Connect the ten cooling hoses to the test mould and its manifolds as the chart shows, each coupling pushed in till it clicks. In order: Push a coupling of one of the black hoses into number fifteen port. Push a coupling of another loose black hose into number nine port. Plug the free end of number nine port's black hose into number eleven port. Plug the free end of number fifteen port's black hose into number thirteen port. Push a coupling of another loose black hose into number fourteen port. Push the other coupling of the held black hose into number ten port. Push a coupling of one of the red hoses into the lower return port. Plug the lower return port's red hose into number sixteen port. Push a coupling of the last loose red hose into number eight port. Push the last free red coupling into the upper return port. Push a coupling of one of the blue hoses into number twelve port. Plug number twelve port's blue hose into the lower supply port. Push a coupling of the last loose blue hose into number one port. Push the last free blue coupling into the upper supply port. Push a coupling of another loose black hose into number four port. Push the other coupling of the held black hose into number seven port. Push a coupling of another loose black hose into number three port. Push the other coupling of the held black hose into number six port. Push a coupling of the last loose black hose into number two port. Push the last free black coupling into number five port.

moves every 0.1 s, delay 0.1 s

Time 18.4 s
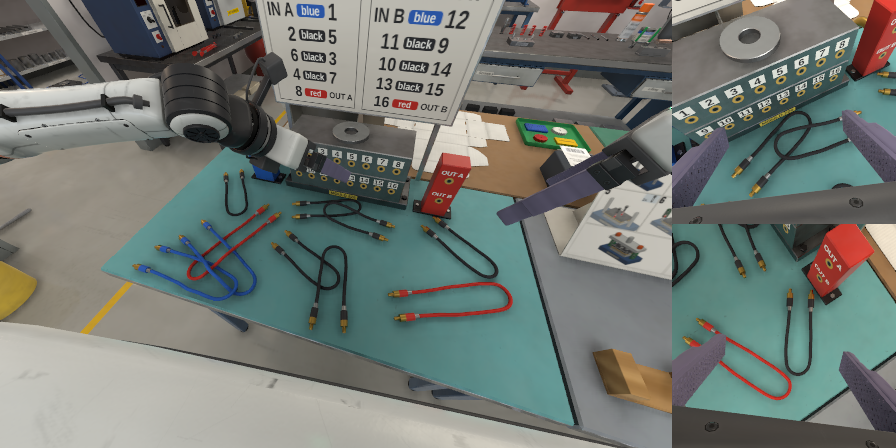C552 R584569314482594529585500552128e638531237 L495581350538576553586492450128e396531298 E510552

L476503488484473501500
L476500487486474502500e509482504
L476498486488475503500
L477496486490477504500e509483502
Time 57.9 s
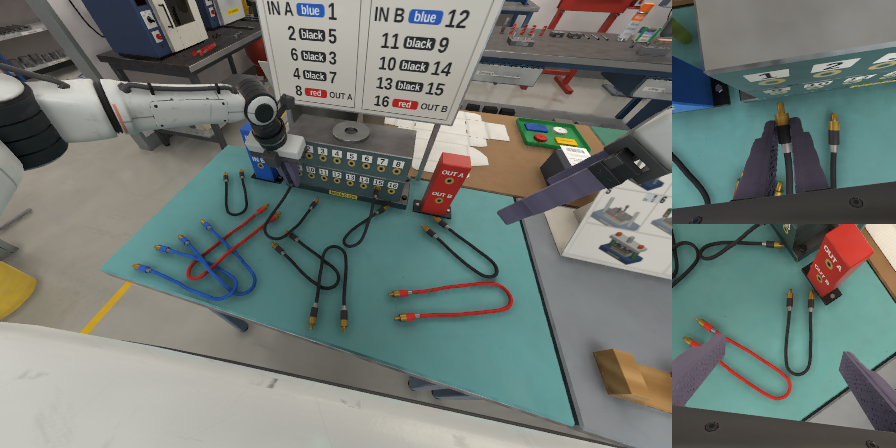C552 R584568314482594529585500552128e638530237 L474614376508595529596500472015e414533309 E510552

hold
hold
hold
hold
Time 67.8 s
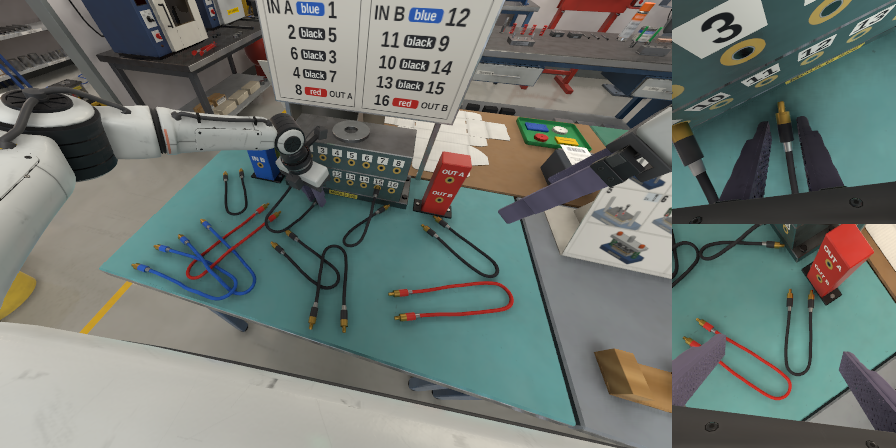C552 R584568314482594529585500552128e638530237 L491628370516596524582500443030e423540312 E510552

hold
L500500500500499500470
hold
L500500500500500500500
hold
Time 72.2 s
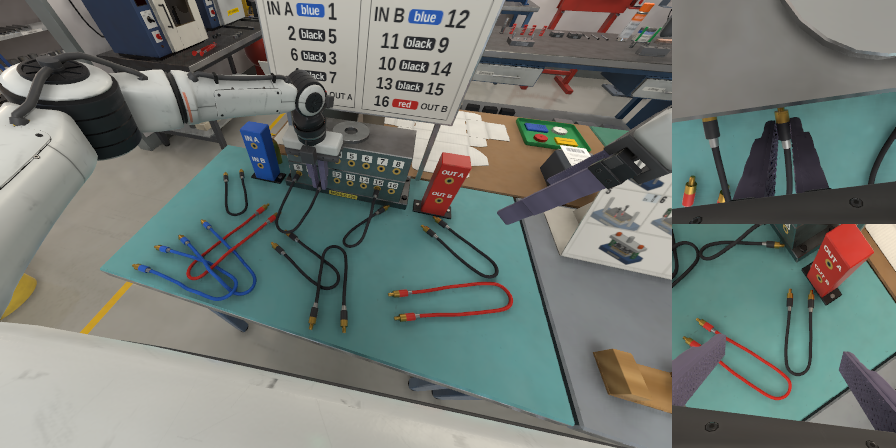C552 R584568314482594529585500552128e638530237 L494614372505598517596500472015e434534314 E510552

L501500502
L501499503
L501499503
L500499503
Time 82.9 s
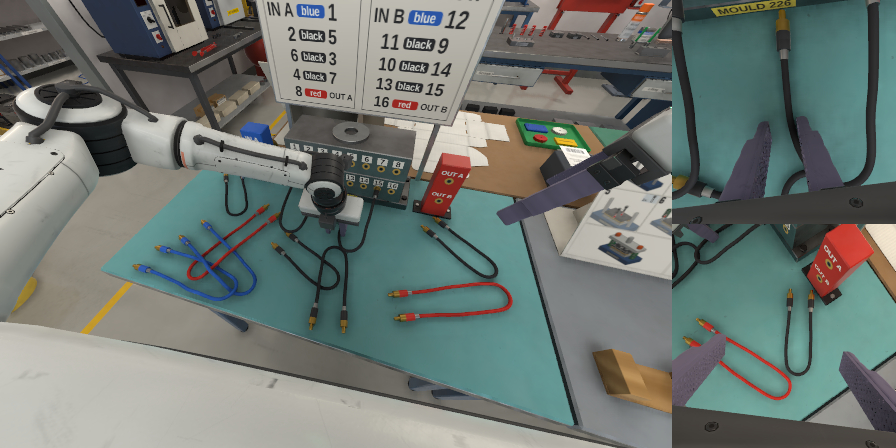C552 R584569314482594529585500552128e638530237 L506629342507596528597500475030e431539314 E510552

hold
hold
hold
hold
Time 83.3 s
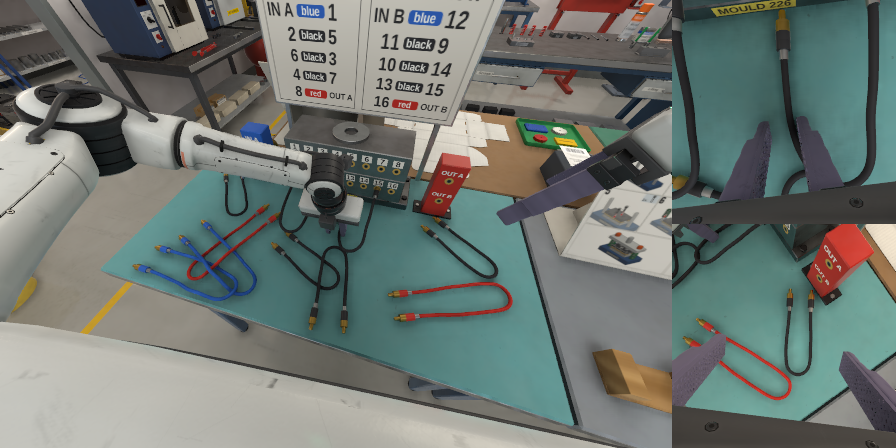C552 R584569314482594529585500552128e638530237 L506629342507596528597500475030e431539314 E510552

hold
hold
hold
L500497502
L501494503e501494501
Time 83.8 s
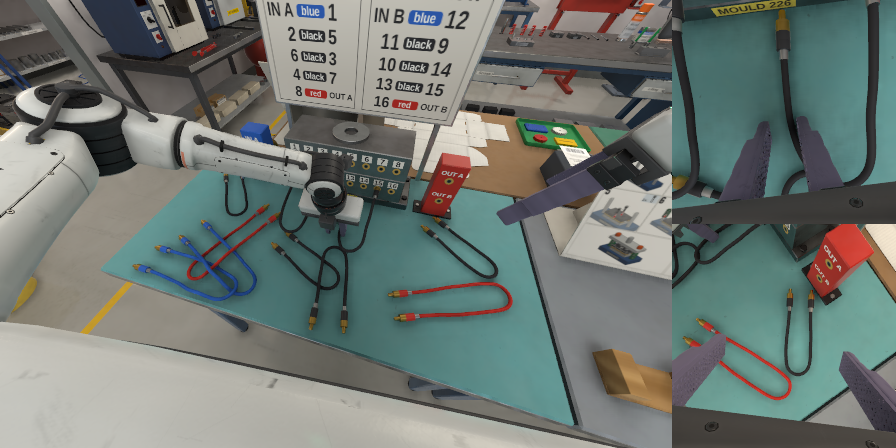C552 R584569314482594529585500552128e638530237 L505629342507596528597500475030e431539314 E510552

L503490507499501500500
L504488510
L506489517499502501500
L509492523498503501500
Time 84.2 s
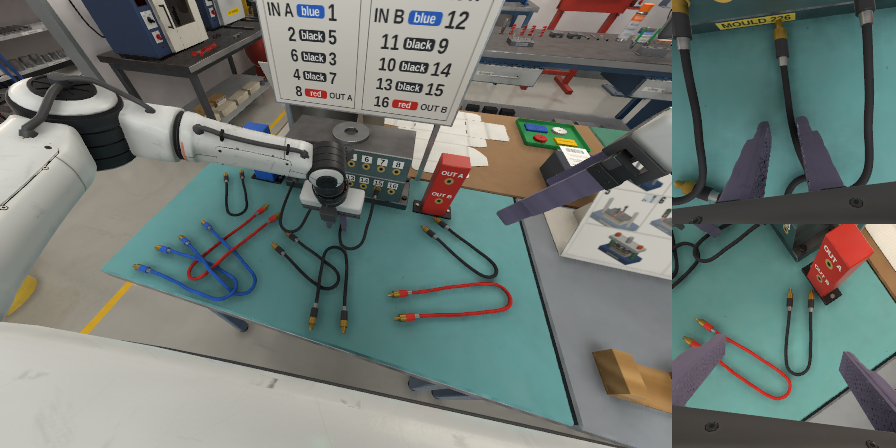C552 R584569314482594529585500552128e638530237 L507625346507596527597500474030e433537314 E510552

L511495527497503501500
L511498528497504500500
L510499526498504500500
L508498523
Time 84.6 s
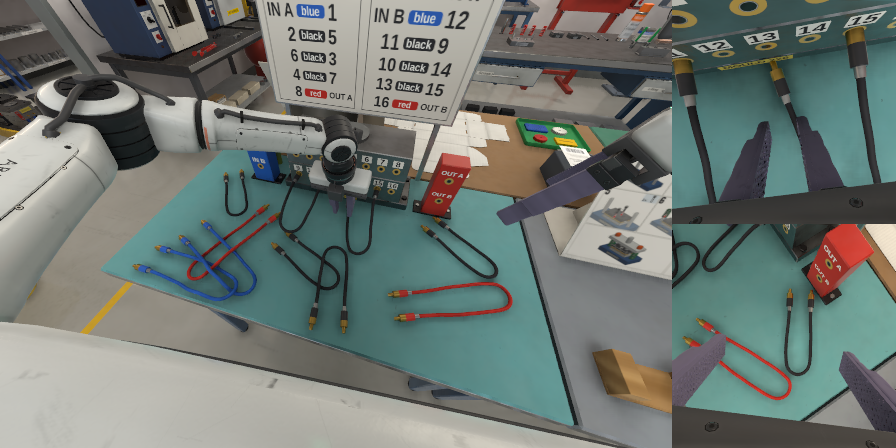C552 R584569314482594529585500552128e638530237 L511623358507597522595500469030e440539315 E510552

L506499516500501501500
L505499510500501500500
L503499505500501500500e505497500
hold
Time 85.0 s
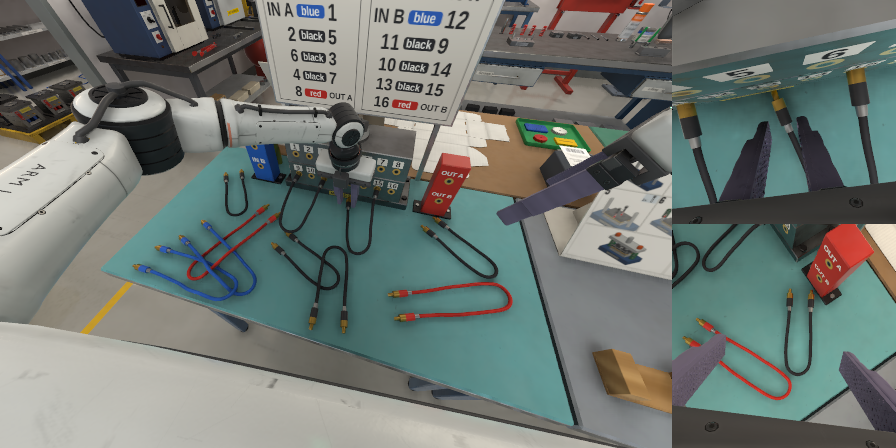C552 R584569314482594529585500552128e638530237 L514622364507598521594500467030e445539315 E510552

hold
hold
hold
L500503501501497500500
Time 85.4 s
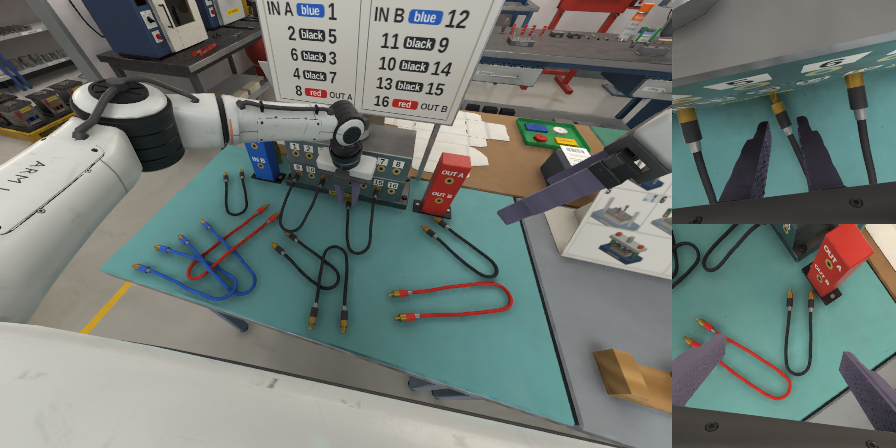C552 R584568314482594529585500552128e638530237 L514622364507597521594500466030e445538315 E510552

L500507503502494499500
L501512505502491499500
L502514507503488499500
L502512505503490499500
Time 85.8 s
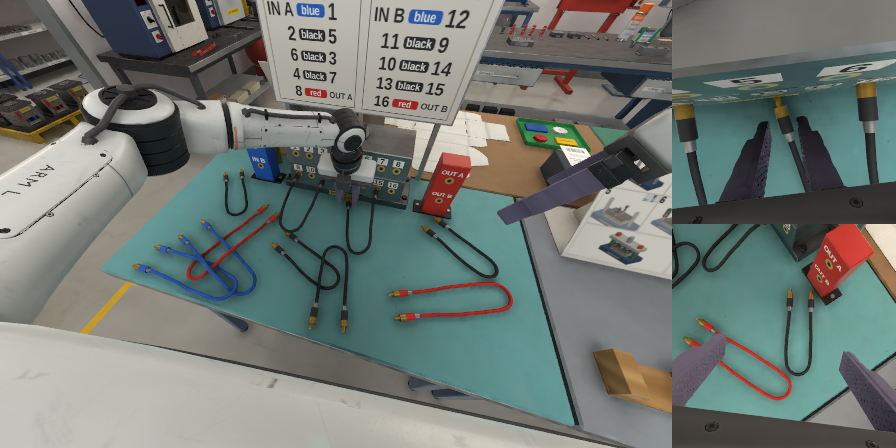C552 R584568314482594529585500552128e638530237 L515626366505597525598500479030e447541315 E510552

L501508503502493500500
L500505502
L500503501
L500502500
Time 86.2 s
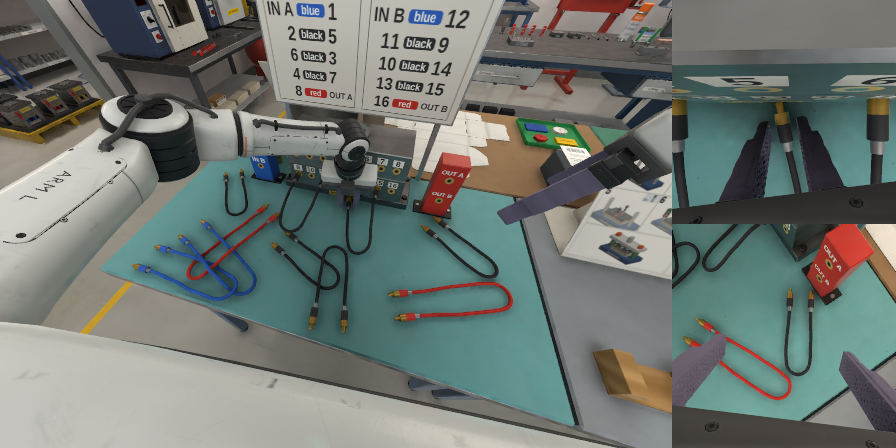C552 R584568314482594529585500552128e638530237 L515629367503596527599501485030e449542315 E510552

L500502500
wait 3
L500502500500500500471
hold
hold
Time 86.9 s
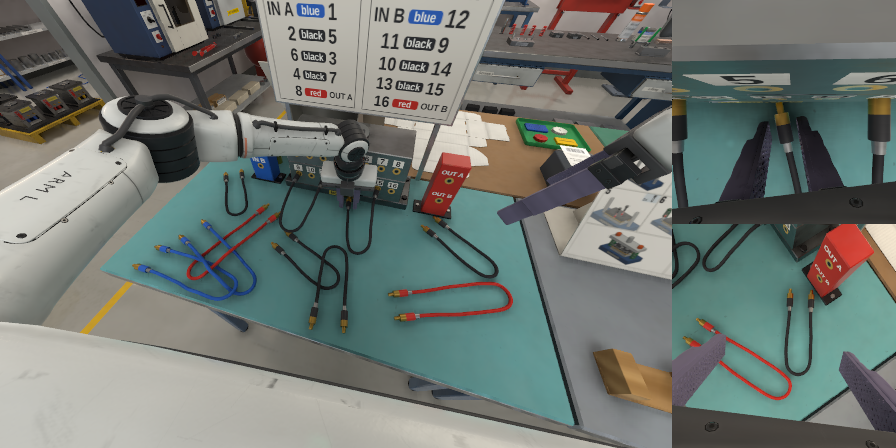C552 R584568314482594529585500552128e638530237 L515629367504596527599500485022e449543315 E510552

hold
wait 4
L499500499
L499497497
L498491493
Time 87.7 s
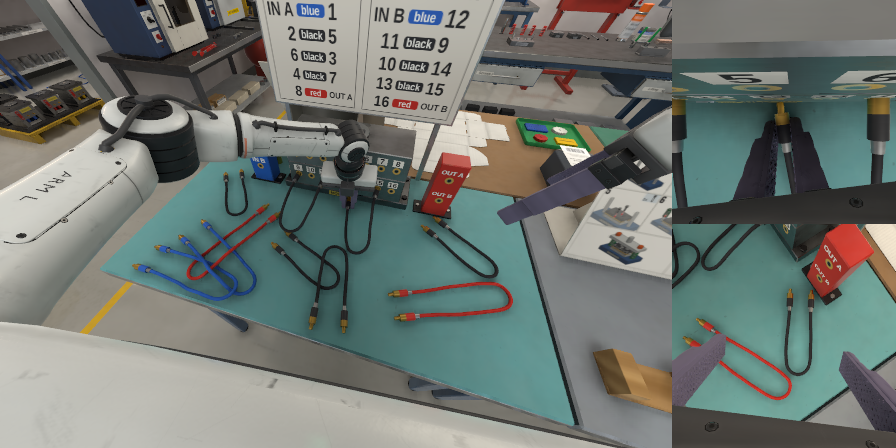C552 R584568314482594529585500552128e638530237 L514629366504596527599500485015e448542315 E510552

L497485490500501500500
L496481488500504500500
Re500501500 L496479488499506500500e485484500
L495478492499507500500
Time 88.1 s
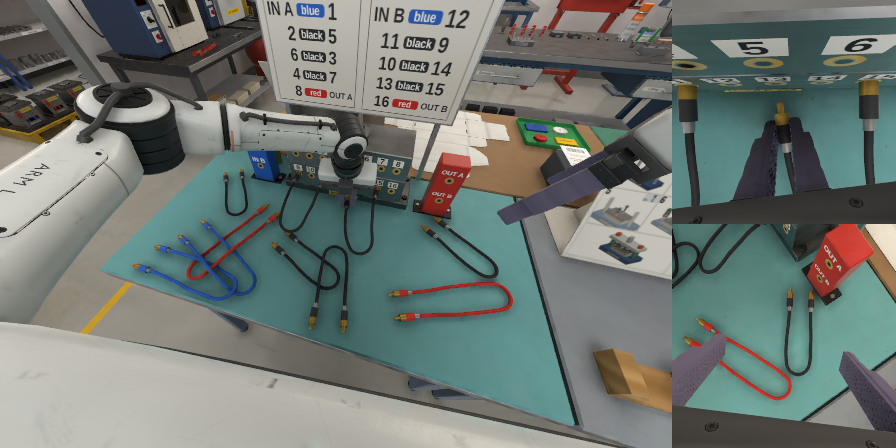C552 R584568314482594529585500552128e638530237 L513622362505596528598500481015e443537315 E510552

L496481496500507500500
L499487502500506500500
L501493508
L502498509
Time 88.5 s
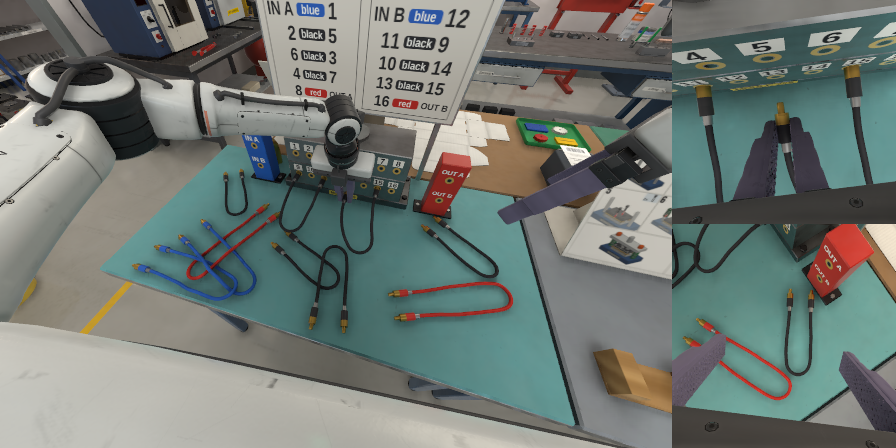C552 R584568314482594529585500552128e638530237 L512615362508596527596500472015e440534315 E510552

L502500507
hold
L501500501500501500500
hold
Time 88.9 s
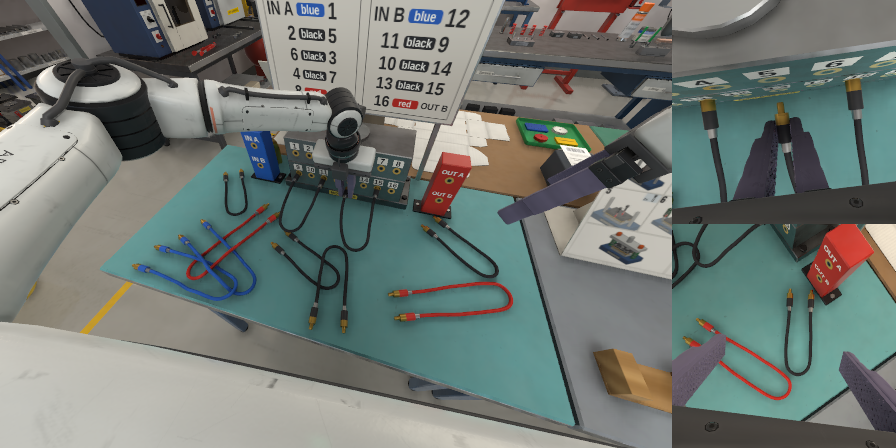C552 R584568314482594529585500552128e638530237 L513615364507596527596500472015e441534315 E510552

hold
hold
L500500501
L501499503
L501499504
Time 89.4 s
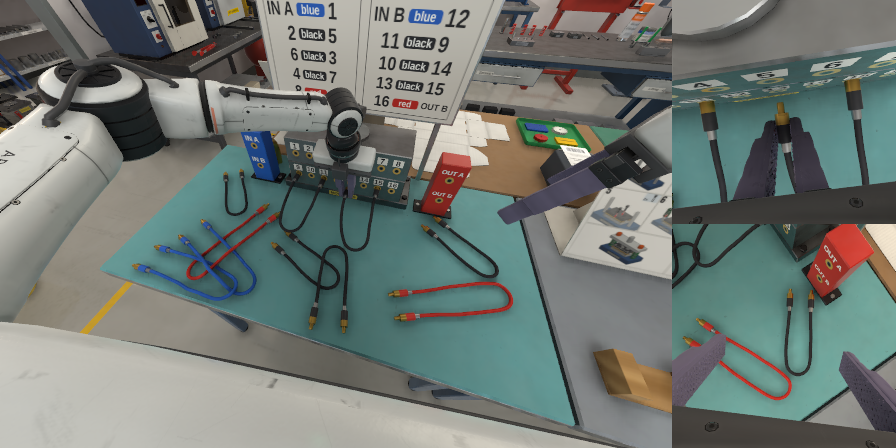C552 R584568314482594529585500552128e638530237 L513615365508596526596500472015e442534315 E510552

L501500504
L501500503
L501500503
L500500503
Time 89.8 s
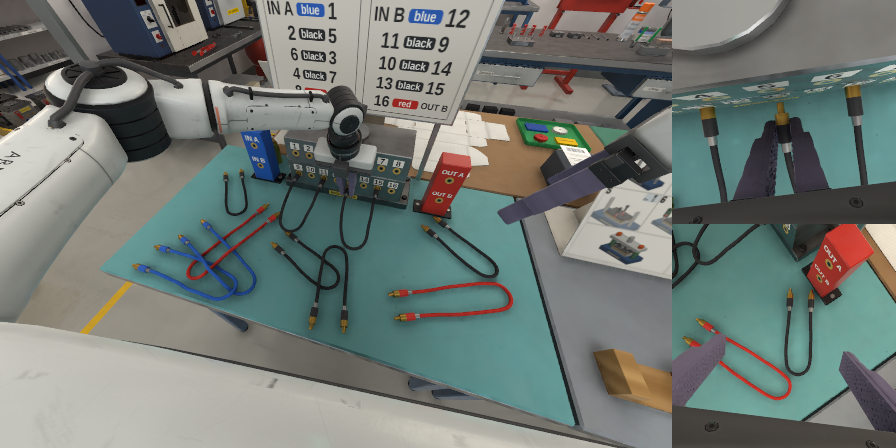C552 R584568314482594529585500552128e638530237 L513615366508596526596500472015e443535315 E510552

L500500503
L501499503
L501499503
L501500502
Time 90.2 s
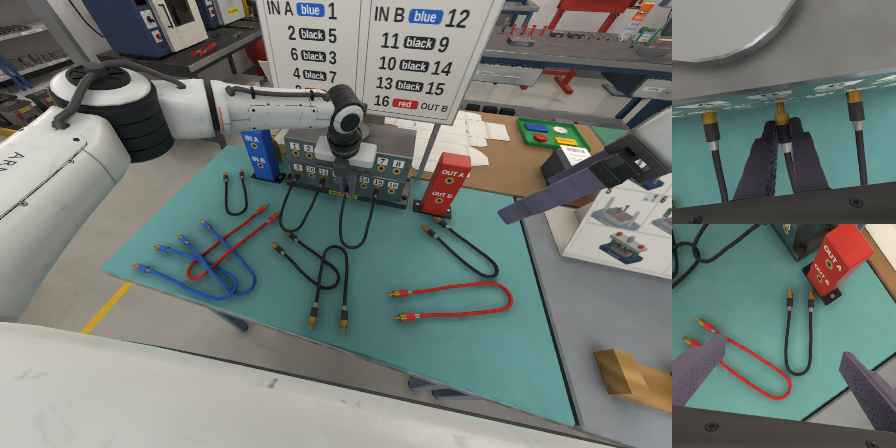C552 R584568314482594529585500552128e638530237 L514614367508596526596500472015e444535315 E510552

L501500502
L501500503
hold
L501499503
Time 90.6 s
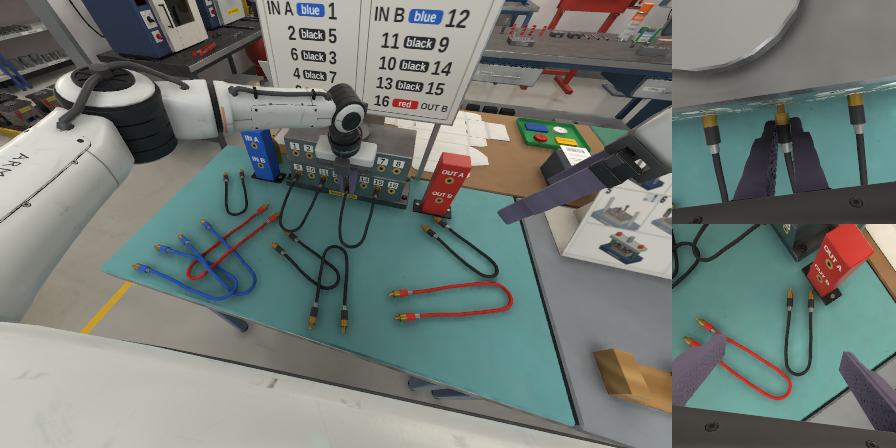C552 R584568314482594529585500552128e638530237 L514615368507596526596500472015e444535315 E510552

hold
L501500504
L501500504
L502500504
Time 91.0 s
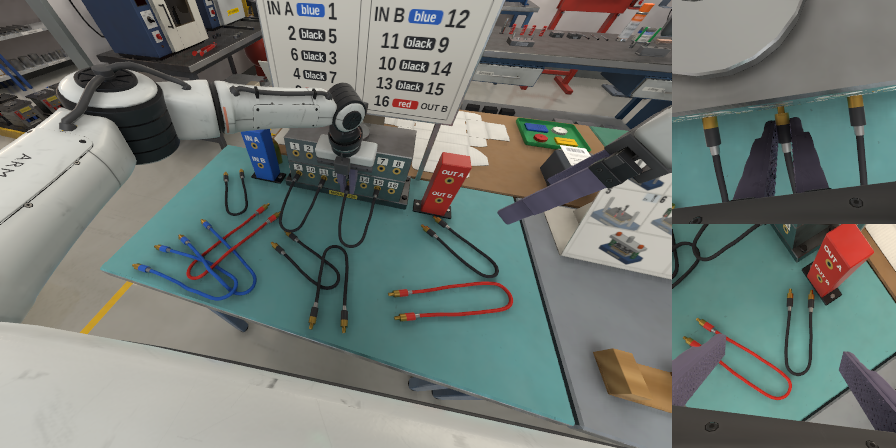C552 R584568314482594529585500552128e638530237 L514615369507596526596500472015e445536315 E510552

L502500504
L502500505
L502500506
L502500506
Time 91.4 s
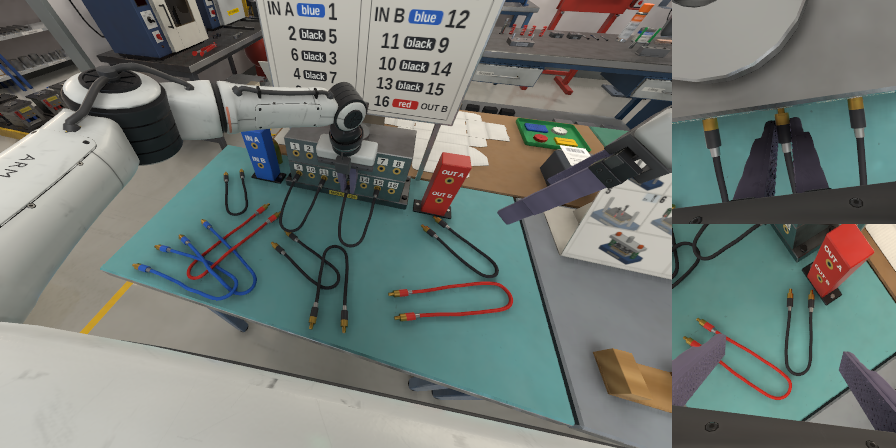C552 R584568314482594529585500552128e638530237 L514615369507596525596501472015e446536315 E510552

L502500507
L502500508
L502500508
L503500509
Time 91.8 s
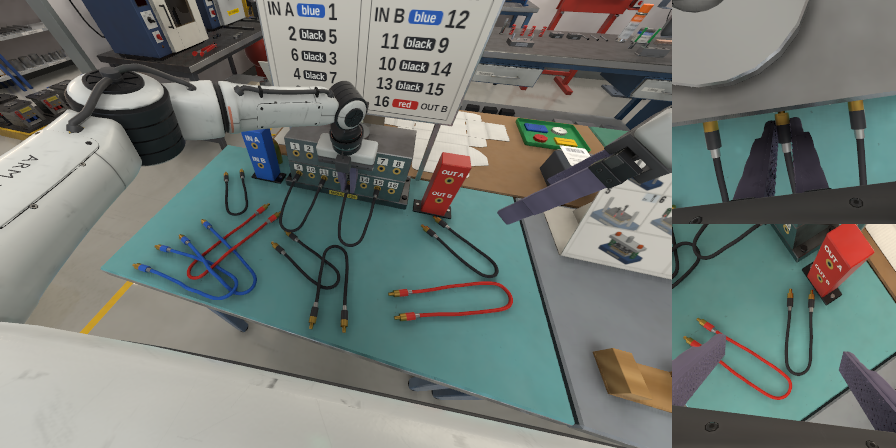C552 R584568314482594529585500552128e638530237 L514615370507597525596500472015e447536315 E510552

L503500510
hold
hold
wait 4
L501500503
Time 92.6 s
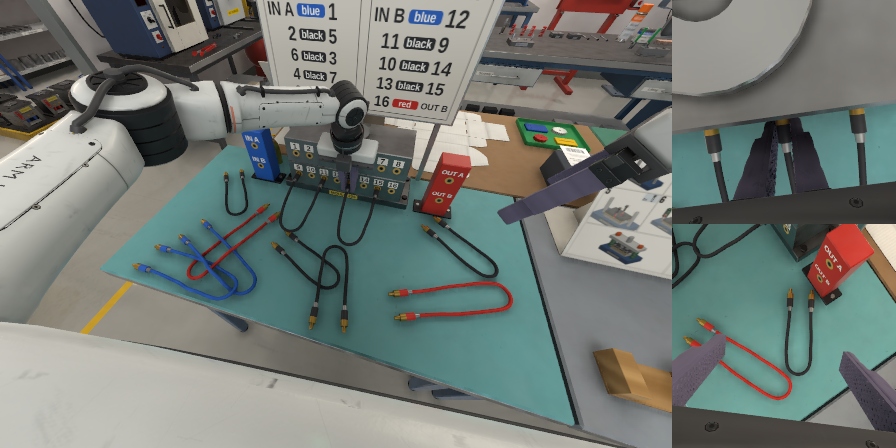C552 R584568314482594529585500552128e638530237 L515615370507597525596501472015e447536315 E510552

L500500499
L499500497e495494500
L499499495
hold
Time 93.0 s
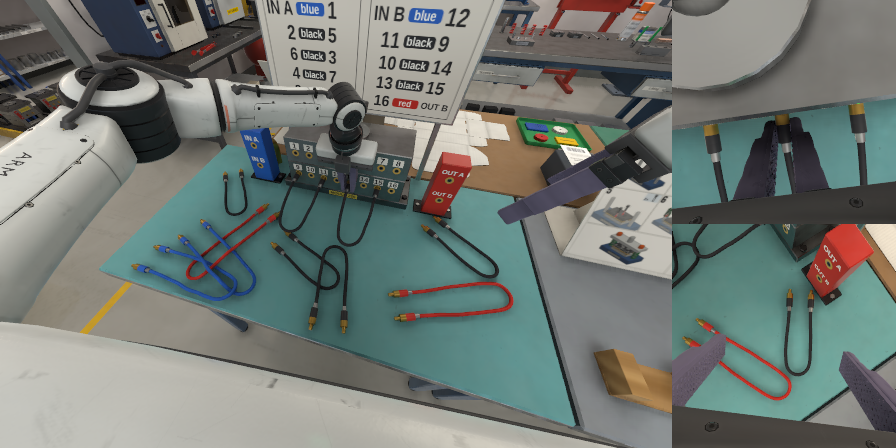C552 R584568314482594529585500552128e638530237 L514614370508596527596500472015e445535315 E510552

hold
hold
L500499497499500500515
L500499498499500500510
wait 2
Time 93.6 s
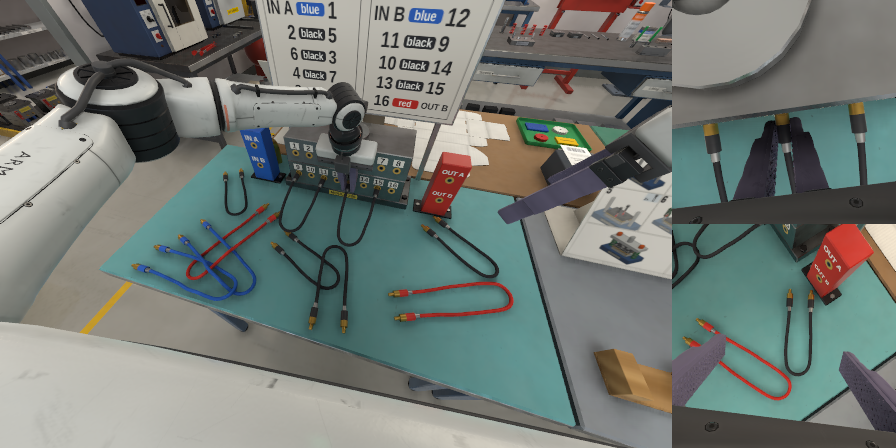C552 R584568314482594529585500552128e638530237 L514615370508596527596500472023e445535315 E510552

L499500500
hold
hold
hold
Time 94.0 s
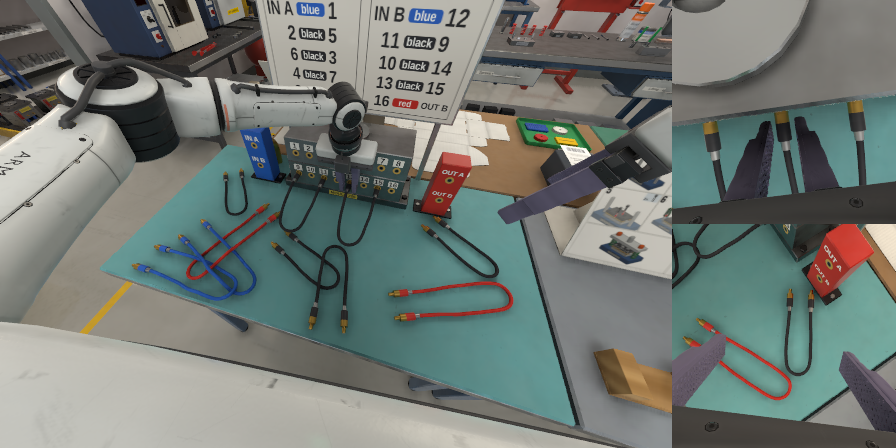C552 R584568314482594529585500552128e638530237 L514614370508596527596500472025e445535315 E510552

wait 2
R500504502500500500483 L499497500
R499509506500500500467 L499494498
R499517511500499500500 L498489496500499500500
R500523515501499500460 L497485494
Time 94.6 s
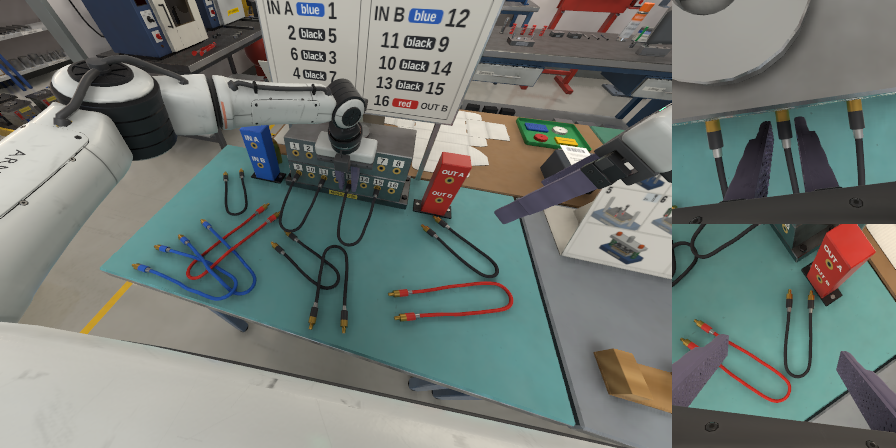C552 R583572316482594529585500553101e638531238 L514612369508596527596500472025e444533315 E510552

R500529518501499501478 L496483491500499500500
R500531519501499500480 L495483488500498500500
R501532520501499500500 L492487485500496500500
R500532520501498500484 L489491482500495500504
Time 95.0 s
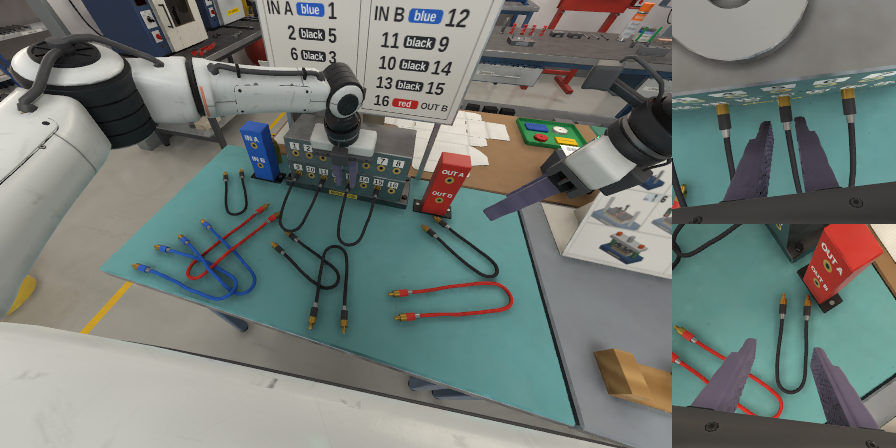C552 R583585325481594529584500554062e636536242 L511605364507596528597500476025e439529314 E510552

R500532519e496507510 L486493481500494500500
R499533519501499501483 L485494481500494500503
R499533521501499501500 L485494480500494500500
R500534521501499500496 L485495479499493501500
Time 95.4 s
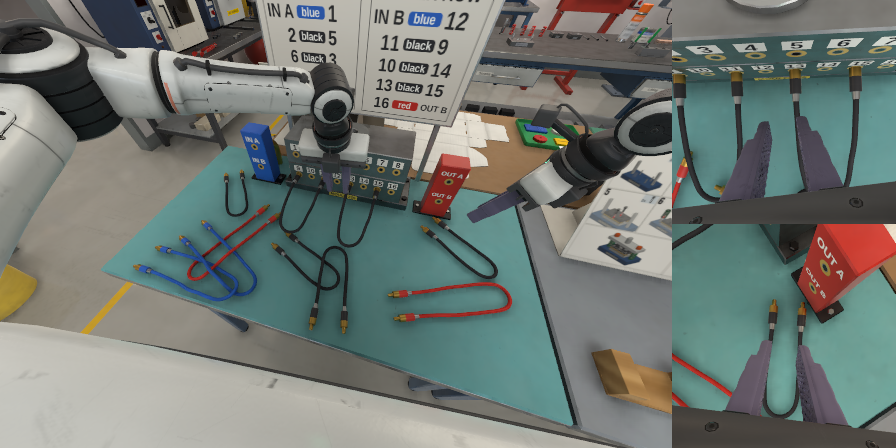C552 R583601333480593529583501556029e634541248 L505603355505596529599500484029e431526313 E510552

R500533521501499500500 L485495479499493501500
R499533521501499500500 L486495479500494500504
R499530519501499500500 L488496481500495500500e488492495
R498525516501499500500e493508511 L489497485500495500506
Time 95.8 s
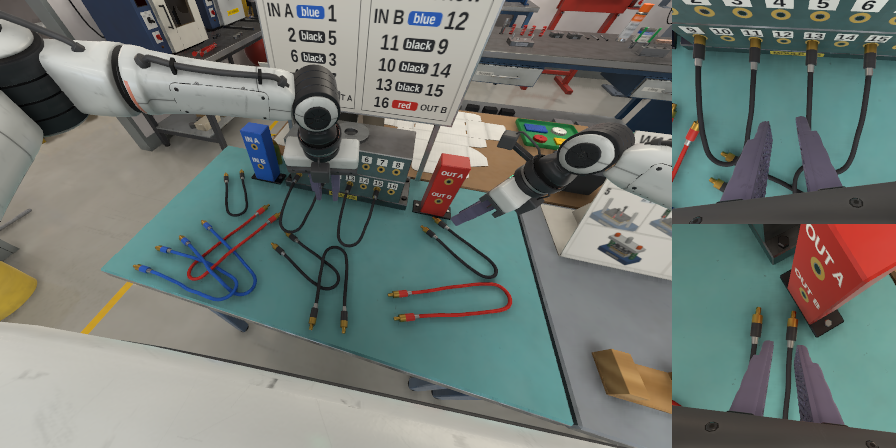C552 R583615342479593529582500558024e630547255 L499600346502596530600500494028e425523311 E510552

R499517511 L492498490499496500500
R499509507501499500500 L495498494
R500505503 L498499497
L500500499500500501500
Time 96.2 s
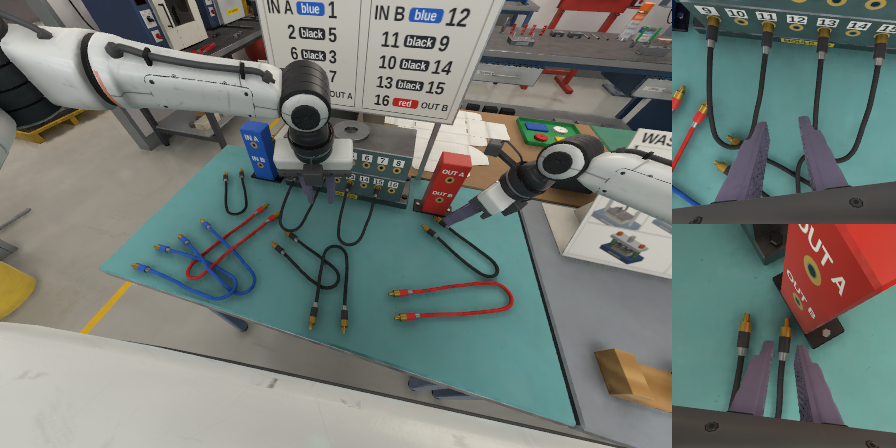C552 R583620346478593530581500559024e628548258 L496599343501596529600500497034e423521310 E510552

hold
hold
hold
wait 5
R500502500
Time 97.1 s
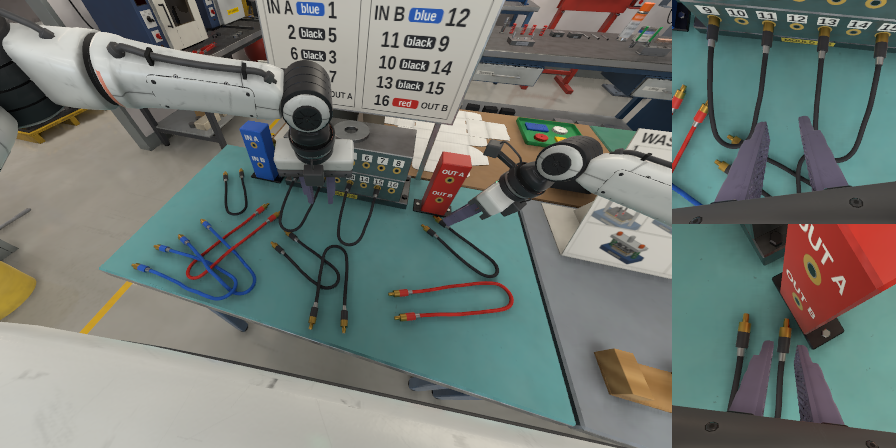C552 R582620346478593530581500559024e628548257 L496599343500596529600501498034e424521310 E510552

R499504501
R498508503
R498512504
R498514504
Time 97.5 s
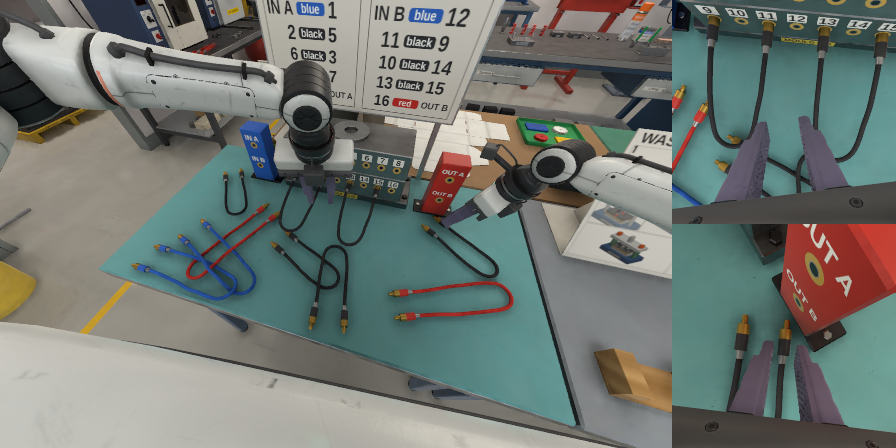C552 R582623347478593530581500559024e627549259 L496599343500596529600501498034e424521310 E510552

R497513503
R497509503
R499505502
R500503501
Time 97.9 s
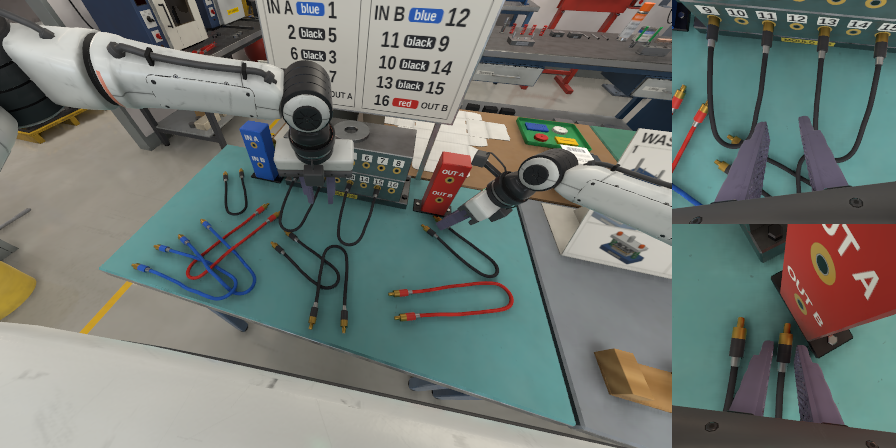C552 R581627348478593530581500559024e626551260 L496599343500596529600501498034e424521310 E510552

R499503501
R498503501
hold
R499503501
hold
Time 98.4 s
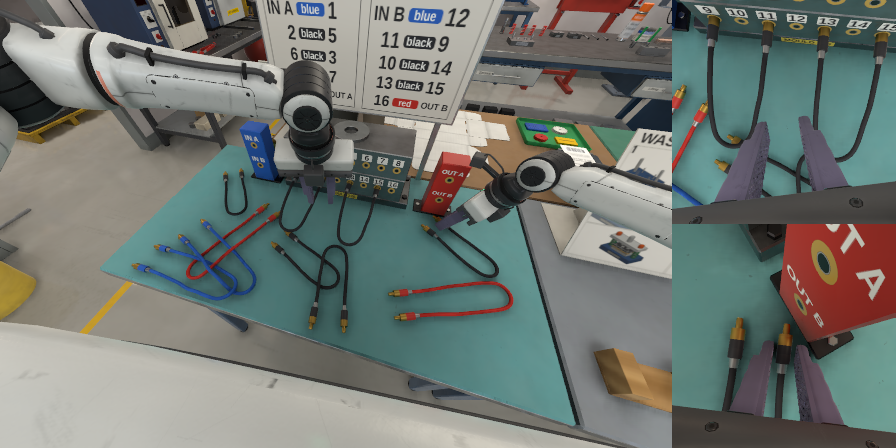C552 R581628349478593530581500559024e626551261 L496599343500596529600501498034e424521310 E510552

hold
R499503501500500500476
hold
hold
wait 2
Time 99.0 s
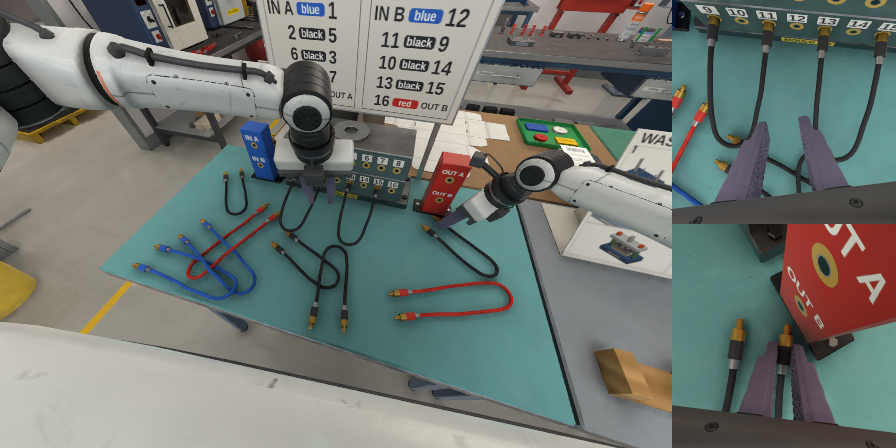C552 R581628349478593530581500559015e625552261 L496599343500596529600501498034e424521310 E510552

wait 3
R499500499
R498496496
R496490492
R493484490500502500500
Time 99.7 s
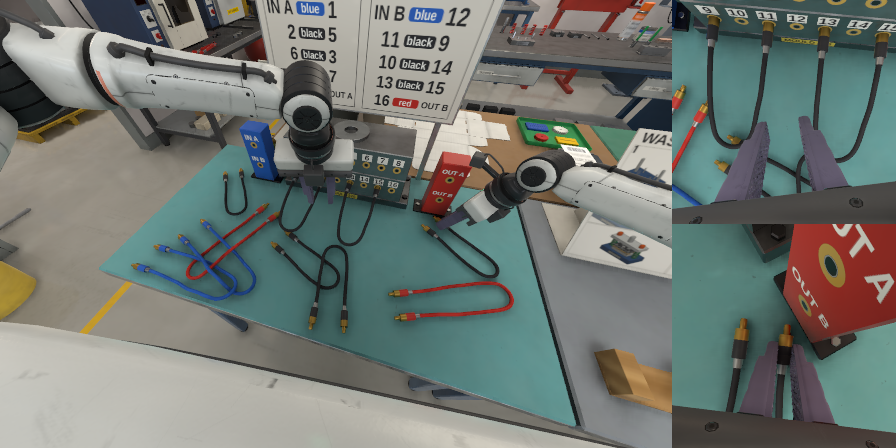C552 R579626347478593530581500559015e626551259 L496599343500596529600501498034e423521310 E510552

R489483490500505500500
R483484490500506501500
R478488491500508500500
R475490493500510500500e495493508
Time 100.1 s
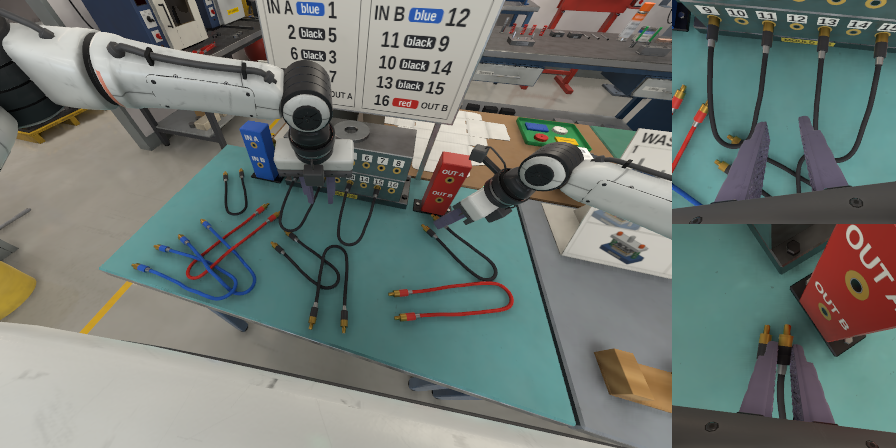C552 R572619342481593533586500551015e627548259 L496599343500596529600501498034e423521310 E510552

R472491494500511500500
R471492494499512501500
R472493493499512501500
R475492494500512501500
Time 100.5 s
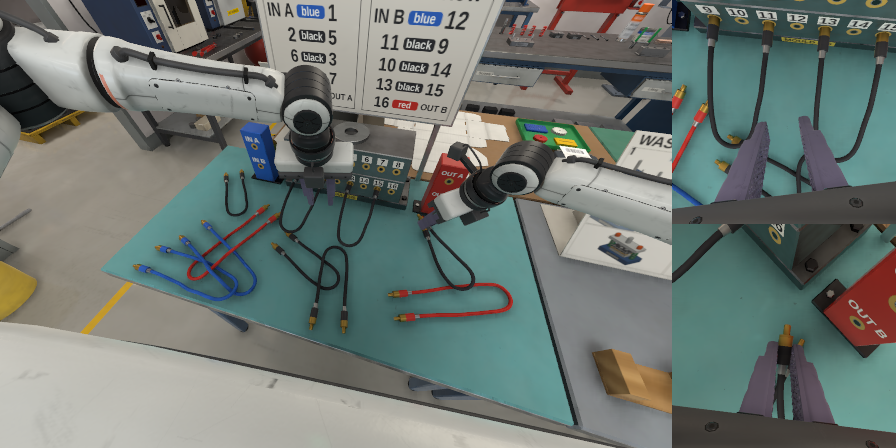C552 R560617340487593535594500535015e623548264 L496600343500596529600501498034e424522310 E510552

R481493494500512502500
R488495493499513504500
R497498492498513506500
R505501492498513507500
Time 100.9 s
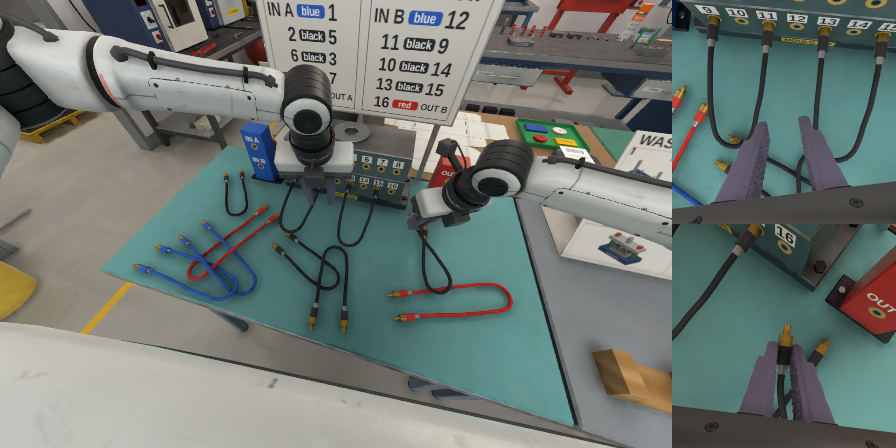C552 R555614337489593536599506516015e622548266 L496600343500596529600501498034e424522310 E510552

R510502492499514508500
R512502491500515509500
R514502491500514509500e514501480
R514502491500514509500
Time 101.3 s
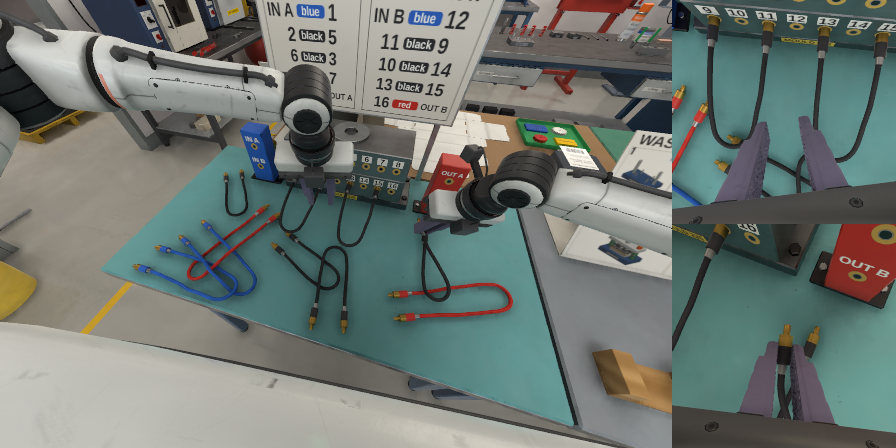C552 R560615333485591538598519494015e627550258 L496600343500596529600501498034e424522310 E510552

R513502492501514509500
R513502492502514509500
R513502492502514509500
R513502493502514508500
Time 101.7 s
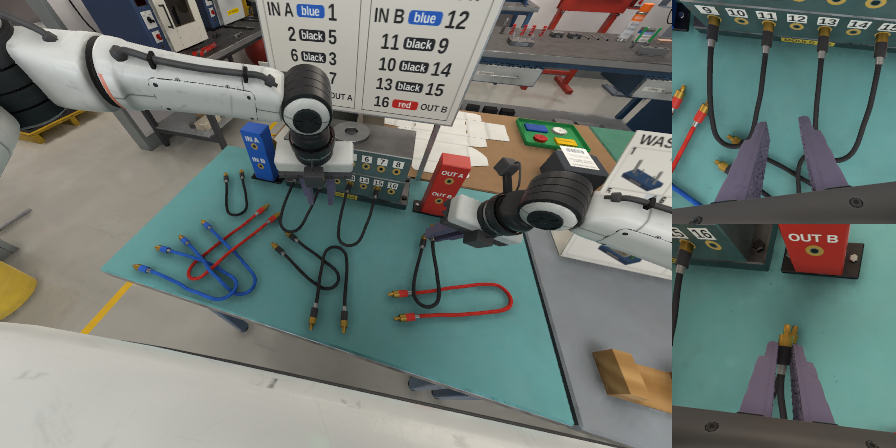C552 R566616329482588544591532474015e633551248 L496600343500596529600501498034e423522310 E510552

R512502493502513507500
R510502493502511506500
R507501495502507504500
R505500498502504503500
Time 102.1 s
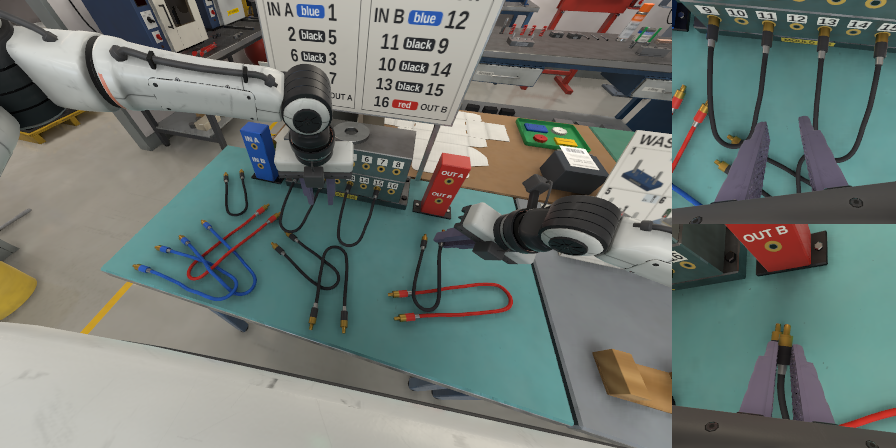C552 R570617326482585550582541461015e636552240 L496600343500596529600501498034e423522310 E510552

R502500499
R500500499500501500500
R500500500
hold
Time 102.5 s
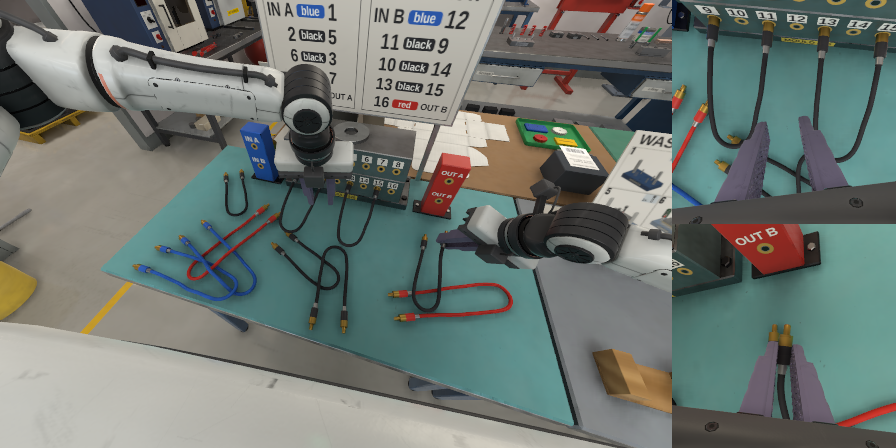C552 R571617326482584551581542459015e636552239 L496600343500596529600501498034e424522310 E510552

hold
hold
R500501500500500501500 L504500499500500499503
R501501500501499502500 L509500497500501499500
R502502499502499503500 L516501495500502500500
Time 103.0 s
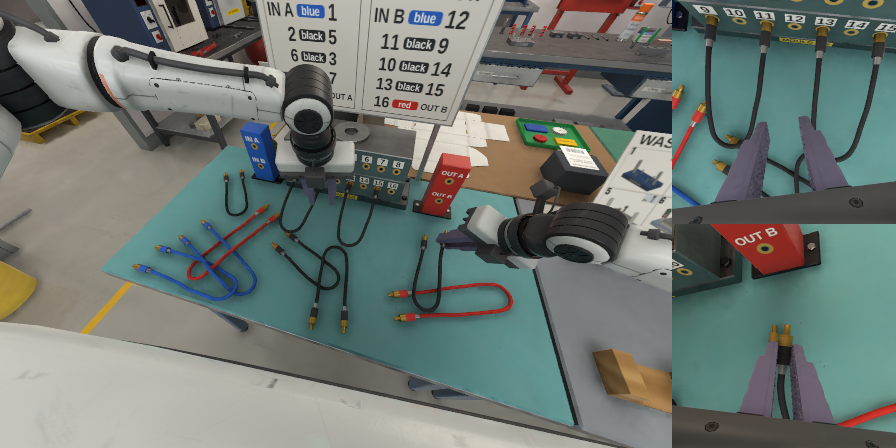C552 R571617326480583551581544460015e637552238 L498600342501596529600500497034e425522311 E510552

R502503499502499504500 L524501494500503500496
R502504499502498506500 L530502493500503499500
R502504500503498506500 L533503492500504498492
R502504499503498507500 L535503491500504498500
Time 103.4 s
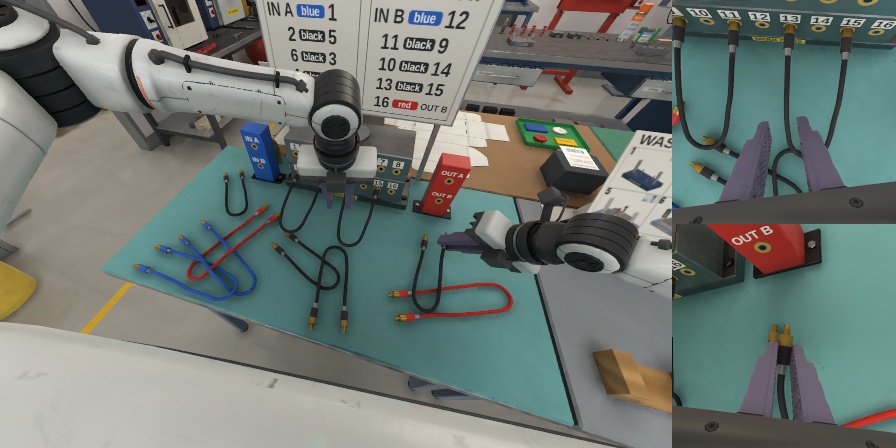C552 R572619326473580554578551464015e638551233 L511601339504596529600499492029e434523313 E510552

R502505499503498507500 L535502491500504498500e528500502
R503504500503498507500 L534502491500504499500
R502504500503498506500 L533502492500505499497
R502504500503498506500e502495493 L533502492500505498500
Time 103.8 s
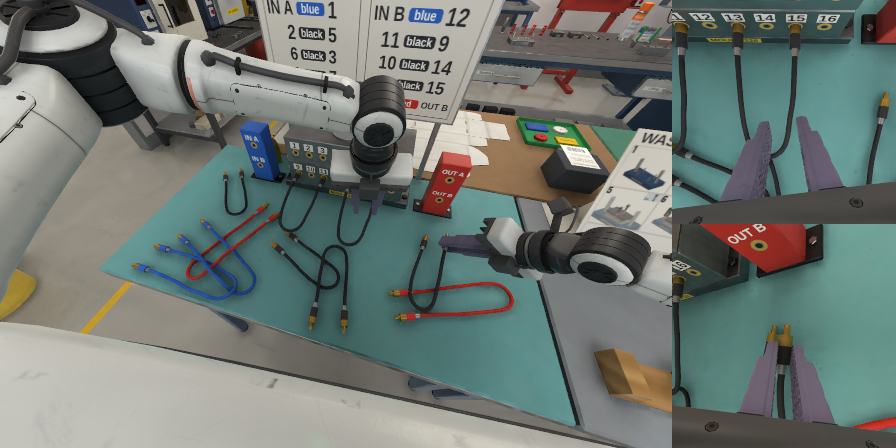C552 R573620326463574556573560469015e639551228 L526601335507596528599497486026e447523314 E510552

R501504500502498507500 L533503491500504498500
R502504500502498507500 L533505491500504498500
R503505499502498506500 L533508492500505497500
R502504498503498506500 L533510493500505497500e524507497
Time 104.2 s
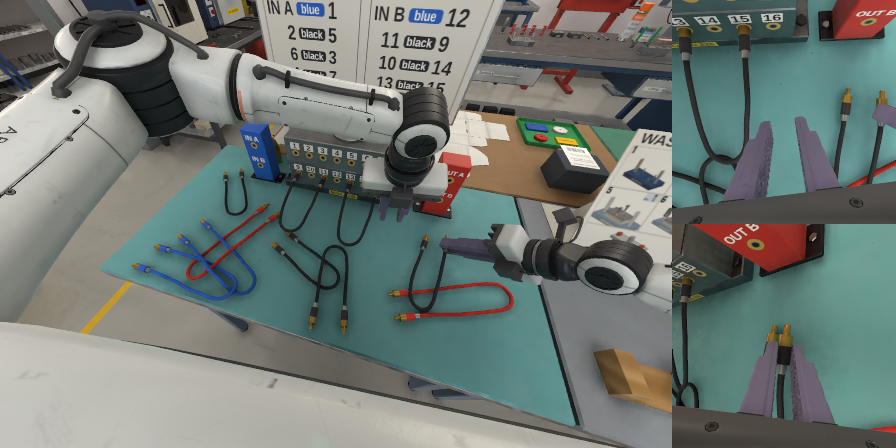C552 R574622326454568558568568473015e639550226 L540603332512596527598494479026e458526313 E510552

R501503499503498507500 L532510492500504497503
R503504500502498506500 L529510494500504497500
R503504500502498505500 L525509496499503498500
R501502500502499503500 L517506497499502498497
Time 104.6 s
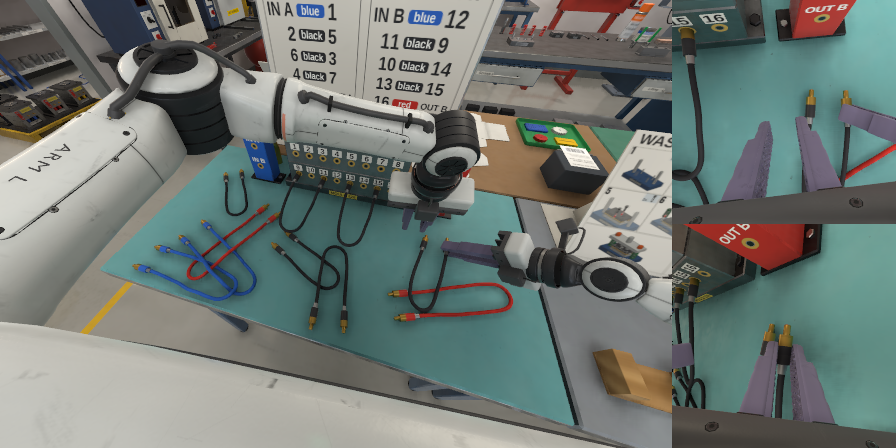C552 R575624325447561559562575478015e639551224 L553608329516595525596491474029e468531311 E510552

R501501500501500502500 L510504497500502499500
L504502499
hold
hold
